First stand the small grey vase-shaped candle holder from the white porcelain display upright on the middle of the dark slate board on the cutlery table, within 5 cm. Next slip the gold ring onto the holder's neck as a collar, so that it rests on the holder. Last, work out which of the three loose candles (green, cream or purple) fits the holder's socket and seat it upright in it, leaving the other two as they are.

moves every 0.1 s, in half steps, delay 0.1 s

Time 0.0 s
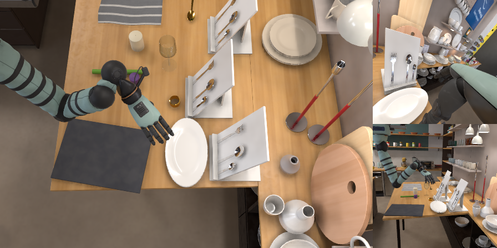C569 R480775357522598497558485420096t515488623i526605624m505606625r484606622l460602603e398780374

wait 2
Rr501490501l500498501
Rr504458494l505476507
Rr505436467l511447495
Rr504447447l512439467
Rr501476456l508460453
Rr500496477l502488465
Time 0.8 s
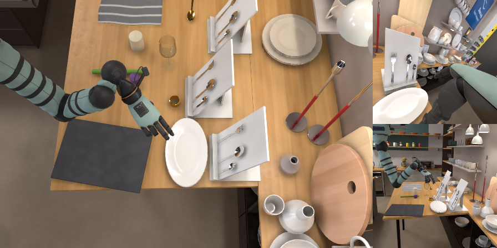C569 R480775357522598497558485420096t515488623i526605624m505606625r489543592l471550599e398780374

Rr500499493l499501484
Rr500500495l500501494
R516496499500496498500t500503501i500497501m500496500l500500496
R540490499502490496500t500507501i499493501m500493500
R566482500505484494500t500510501i499490501m500490500
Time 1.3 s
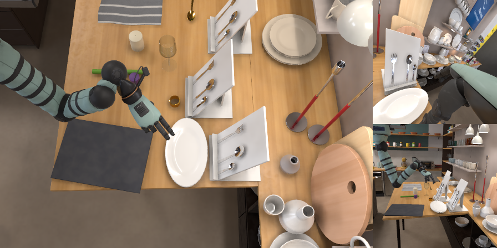C569 R482774357523597497559484421096t515488623i526605625m505606625r489540567l473538560e399779373

R584476499505480492500t500511501i499490500m500489500
R595470498505476490500t500502500i500501500m500499500
R598466498507474491500t500511501i500496500m500495500r500500498l500500499
R599462496509474493500t500501500i500499500m500498500r500500499l500501500
R599460496509474493500t500503500m500495500l500501500
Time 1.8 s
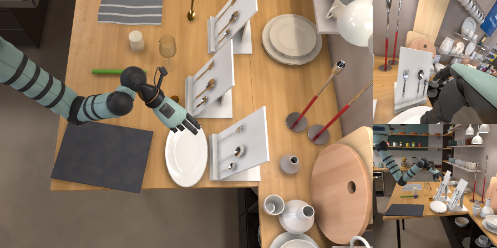C569 R505767357528596507572484433082t515499625i525596626m505596625r489540566l473537559e414772367

R598456498509474493500t500500499i500497499r500500501l500500501
R597452498510474495500t500510500i500496500m500495500r500500499l500500499
R592448500512472497500t500499500i500501500m500499500r500500501l500499500
R590444500514472497500t500501500i500499500m500499500
R586436501516472497500t500496500i500500499m500501500
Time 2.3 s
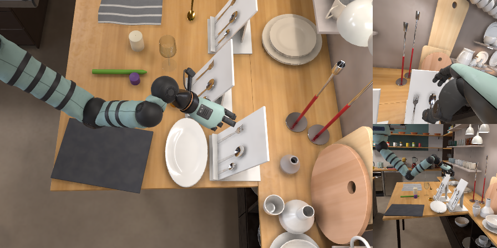C569 R532755357528593523586486452067t515508625i524590626m505589625r489540565l473538559e433754357

R580434505518472498500i500499500m500501500
R574430508520474496500
R563430509520476496500
R551434508519478494500
R541442510517482493500
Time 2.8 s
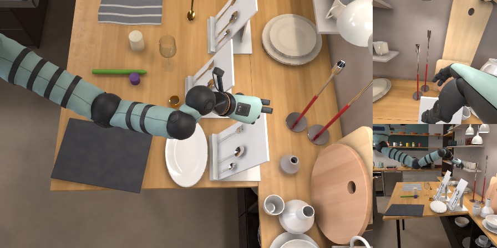C569 R553737360521587545596491473072t515504625i524591626m505590625r489540566l473537560e449725348

R531454509514488495500
R524462506510492495500
R516472503508494495500
R512478505506496497500
R508486503504498498500
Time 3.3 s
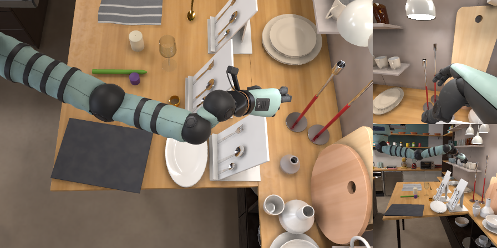C569 R561724362519579558598488484072t515504625i524591626m505590625r489540566l473537560e453706344

hold
hold
R500500500 B501500499
B509497495
B523493489
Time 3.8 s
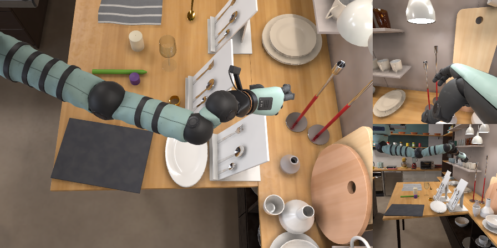C569 R562723362519578560598488485072t515504625i524591626m505590625r489540566l473537560e454703344

B537489482
B547486476
B552484473
B554483472
B550485474
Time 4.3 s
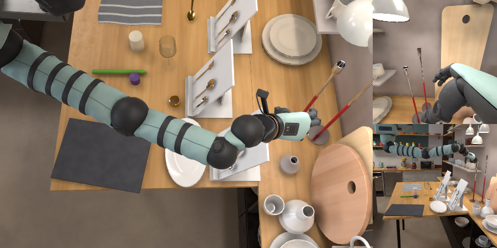C569 R580722341523578558597488477072t515504625i524591626m505590625r489540566l473537560e471703331

B542487478
B530491485
B516495492
hold
hold
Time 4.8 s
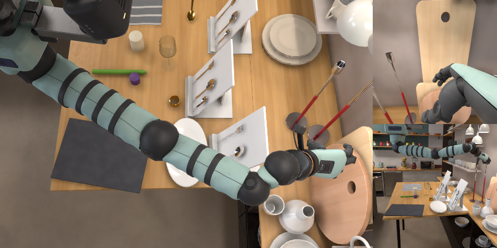C569 R597722319527578556595488471072t515504625i524591626m505590625r489540566l473537560e487703317

R500500500
hold
hold
hold
R500502500
R500508500e500508500
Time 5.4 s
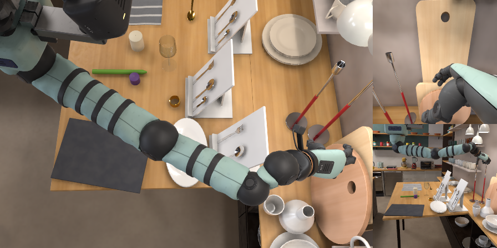C569 R597722320527578556595488471072t515504625i524591626m505590625r489540566l473537560e487703317

R500518500e500518500
R500528500e500528500
R500536500e500536500
R500542500e500542500
R500550500e500550500
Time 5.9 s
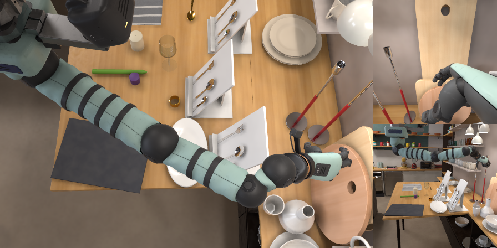C569 R597730320527578556595488471072t515504625i524591626m505590625r489540566l473537560e487709317

R500552500e500550500
R500548500e500548500
R500546500e500546500
R500540500e500542500
R500542500e500542500
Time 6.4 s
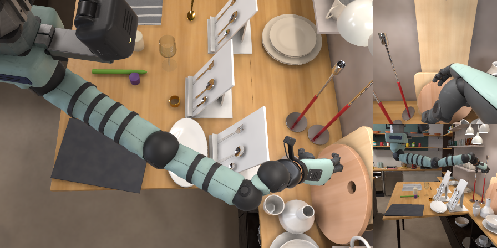C569 R597744320527578556595488471072t515504625i524591626m505590625r489540566l473537560e487722317

R500542500e500540500
R500536500e500536500
R500536500e500538500
R500538500e500538500
R500538500e500538500
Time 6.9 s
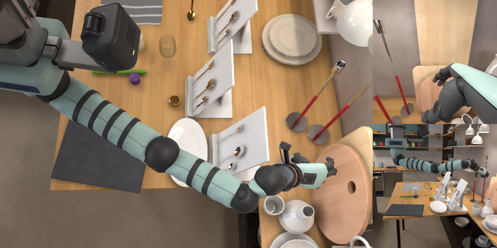C569 R597754320527578556595488471072t515504625i524591626m505590625r489540566l473537560e487733317

R500538500e500540500
R500542500e500542500
R500542500e500542500
R500540500e500540500
R500538500e500540500
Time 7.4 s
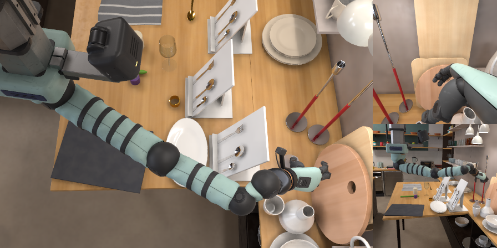C569 R597766320527578556595488471072t515504625i524591626m505590625r489540566l473537560e487744317

R500544500e500544500
R500544500e500542500
R500538500e500538500
R500536500e500538500
R500538500e500540500
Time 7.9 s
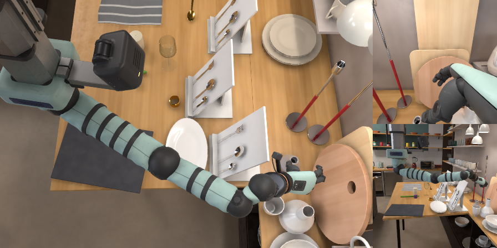C569 R597777320527578556595488471072t515504625i524591626m505590625r489540566l473537560e487755317

R500534500e500536500
R500526500e502528500
R500516500
hold
hold
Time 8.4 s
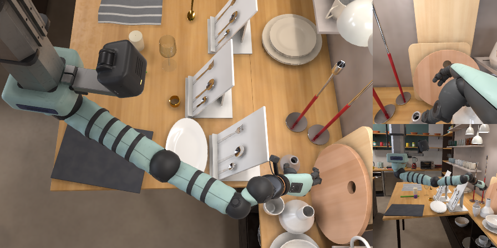C569 R597784320527578556595488471072t515504625i524591626m505590625r489540566l473537560e487764317

hold
hold
hold
R513514509506504502500i500499500m500498500
R523530519512508503500t500503500i500496500m500496500
R534548530518510505500
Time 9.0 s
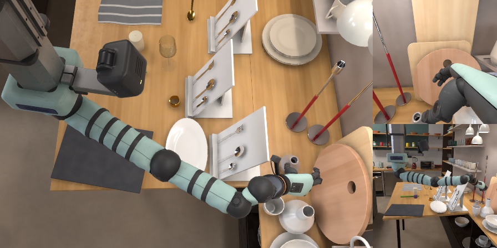C569 R599786321528577558594490468071t515504625i524590626m505589625r489540566l473537560e487764318

R538560534522514505500
R534568534522514503500t500502500m500498500r500500499
R524572535520512501500t500508500i500496500m500495500r500500498l500501498
R510564529518504497500t500501500i500499500m500500499r500501500l500501500
R500554526515498491500t500503500i500498500m500499500
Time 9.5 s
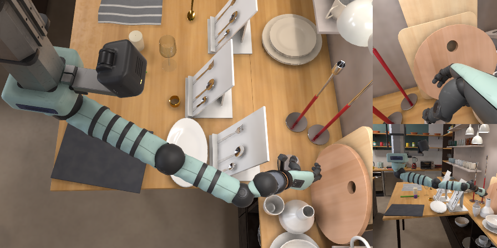C569 R607803331532565569591500458060t515510625i524585626m505584625r489540565l473538559e490769324

R493544516510498491500t500497500i500502500m500503500r500500501l500500501
R491540515506498496500
R495532510
R496524506
R496514502
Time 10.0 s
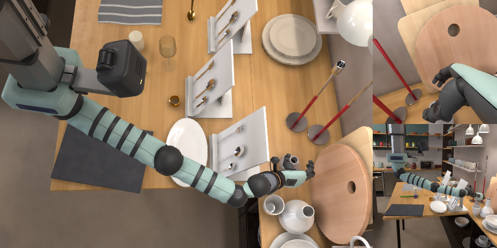C569 R605813335534558574592498460063t515508625i524586626m505586625r489540566l473538559e488779326

R500506500
hold
hold
hold
hold
R496518504t500502500i500497500m500497500
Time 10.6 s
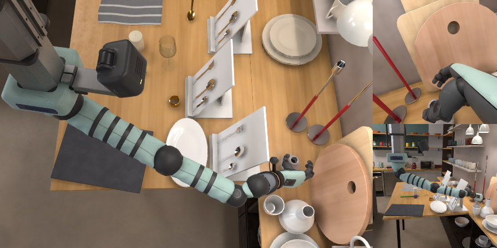C569 R605814335534558574591498460063t515508625i524586626m505586625r489540566l473538559e488780326

R494534506502498498500t500503500i500496500m500495500
R494538508i500496500
R498528504t500503500i500496500m500495500
R496528506t500503500i500495500m500495500
R496524506i500495500m500495500
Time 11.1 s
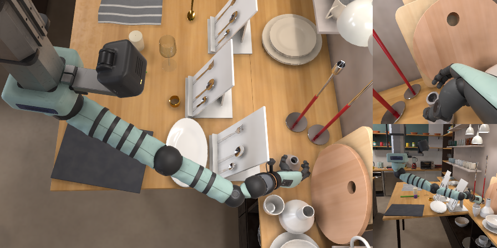C569 R604821337534557575592498461056t515511625i524582626m505581625r489540566l473538559e487782327

R498514502t500503500i500495500m500495500
Rt500503500i500495500m500495500
Rt500504500i499495500m500495500
Rt500505500i499494500m500495500
Rt500505500i499494500m500495500
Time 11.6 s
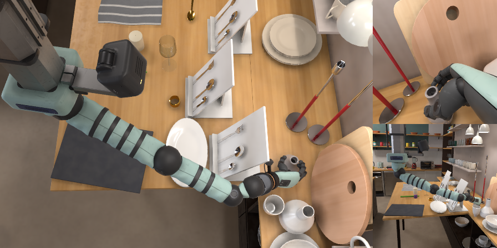C569 R604825337534557575592498460044t515515625i523574626m505573625r489540566l473538559e487784327

Rt500505500i499494500m500499500
Rt500505500i500499500m500501500
Rt500506500
Rt500506500m500501500
Rt500506500
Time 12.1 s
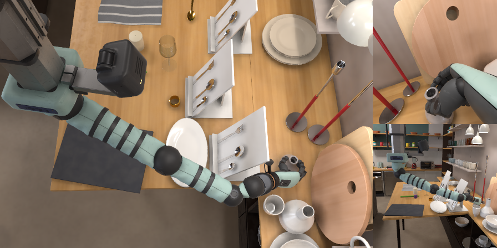C569 R604825337534557575592498460033t515523625i523570626m505572625r489540566l473538559e487784327

Rt500506498i500495499m500497499
Rt501513496i499491498m500493498r500500497l500500498
Rt501520494i499487497m500490497
Rt502522494r500500497l500500497
Ri499487497m500491497r500500497
R500500500r500500497l500500498
R502496500l500500498
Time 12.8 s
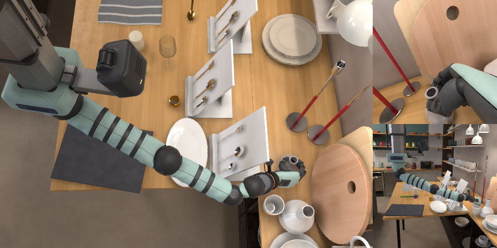C569 R604825338534557575592498460028t515526624i522569626m505569625r489540562l473538557e487784327

R504476496t502522493r500500497l500500498
R506450492
R513426481500504504500r500501497l500501498
R514416471505510510500
R514416463507514514500
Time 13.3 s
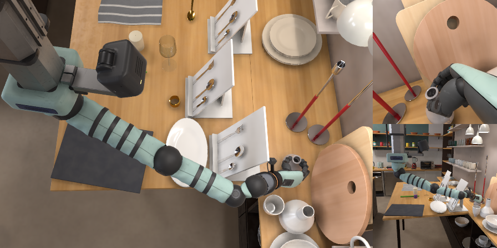C569 R605816336534558574591499459028t514526624i522569626m505569625r489540558l473538554e488780326

R508426459509516515500t504521494r500501499l500501498
R494432466505508512500
R478438473500500504500
R471450480496494498500r500501499l500501499
R469466484496492496500
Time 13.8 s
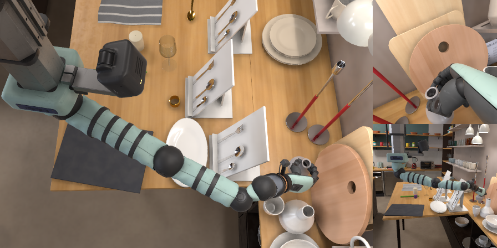C569 R605795326535558574587510451028t514526624i522569626m505569625r488542556l472540551e489768321

R475472489496492496500
R477480491496492498500
R488488497
hold
hold
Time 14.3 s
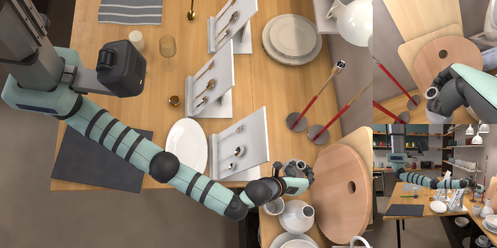C569 R598789323532560574590506456028t514526624i522569626m505569625r488543556l472540551e486769318

hold
R500498498t505521493
R500494498
R500486500e500492500
R500478500e498484502
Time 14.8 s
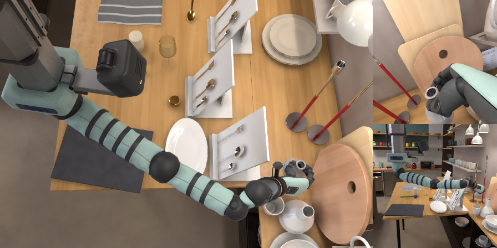C569 R598789323531560574590506457028t515526624i522569626m505569625r488543556l472540551e486769317

R500470500e500472500
R502462498e500464500
R500460500e500466500
R500460500e498464500
R500462500e500462500
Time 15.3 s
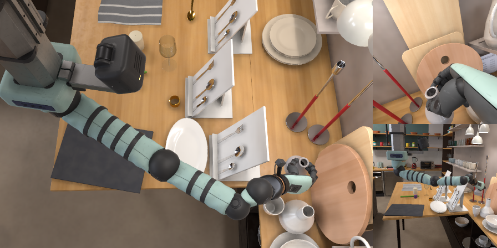C569 R598780323532560574590506456028t516526624i522569626m505569625r488543556l472540551e486761317

R502464500e498464502
R500464500e500464502
R500458500e500460500
R500464498t502521494e498464498
R500466498e500466500
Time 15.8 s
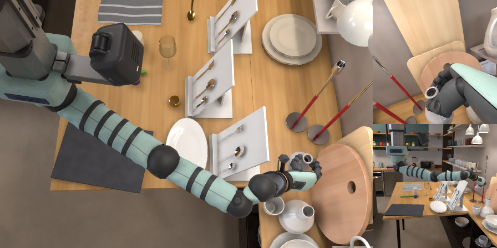C569 R598770324532560574590506457028t516526624i522569626m505569625r488543556l472540551e486751317

R500468500e498468500
R502462500e498464502
R502460500e498462502
R500460500e498462500
R500462500e498462502
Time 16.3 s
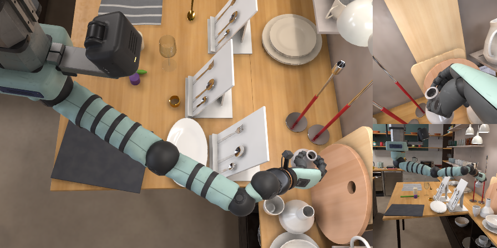C569 R598760323532560574590506456028t515526624i522569626m505569625r488543556l472540551e486741317

R500460498e500460500
R500462498e500464500
R500470500e498472502
R500464500e498466502
R500460500t505521494i499487496e500462500
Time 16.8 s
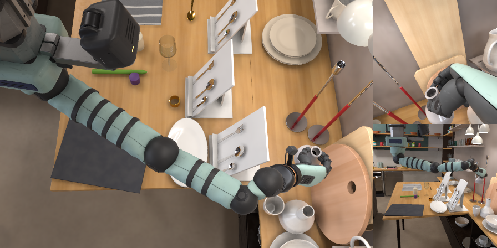C569 R598751323532560574590506456028t515526624i522569626m505569625r488543556l472540551e486732317

R502464498e500464500
R500470500e500468502
R500464500e498466500
R500464500e498464500
R500460500e500460500
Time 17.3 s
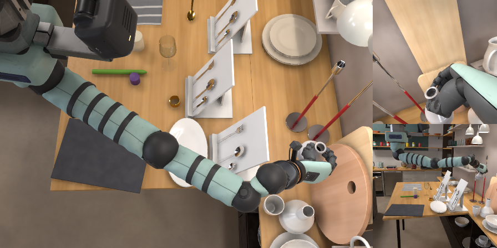C569 R598741324532560574590506457028t516525624i522568625m505569625r488543556l472540551e486722317

R500460500e500462500
R502460498e500462502
R500468498e500468500
R500470500e498472502
R500466500e498466502
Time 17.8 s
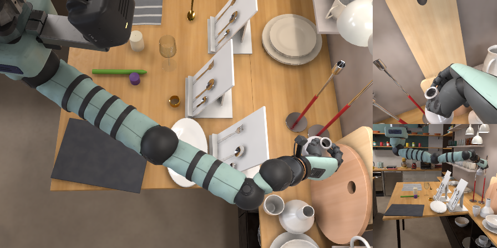C569 R598731323532560574590506457028t516525624i522568625m505569625r488543556l472540551e486712317

R502460500e498462502
R500462500t502521494e500462500
R500462500e498462500
R500464498e498464502
R500472498e498470500
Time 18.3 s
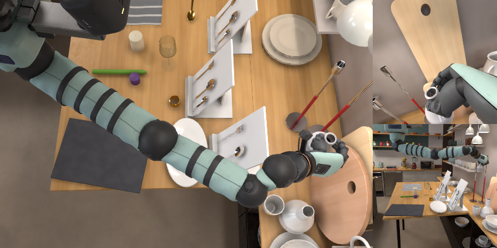C569 R598721324532560574590506457028t515525624i522568625m505569625r488543556l472540551e486702317

R500484500e498482500
R500492500e498492502
hold
hold
hold
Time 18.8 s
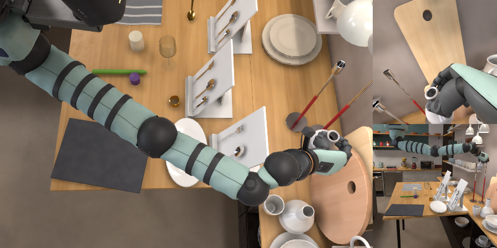C569 R598717323532560574590506456028t515525624i522568625m505569625r488543556l472540551e486698317

B498502498
B495506493
B490510486
B486515479
B482521472
